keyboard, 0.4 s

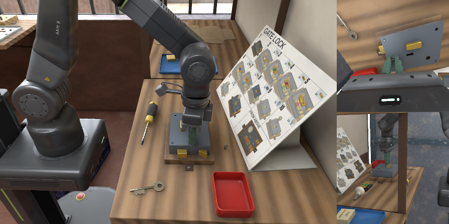R 61 467 502, 0 100 0, 20 0 98, 10. Camera 537, -1 60 80, 100 1 0

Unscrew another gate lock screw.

> q51 x10
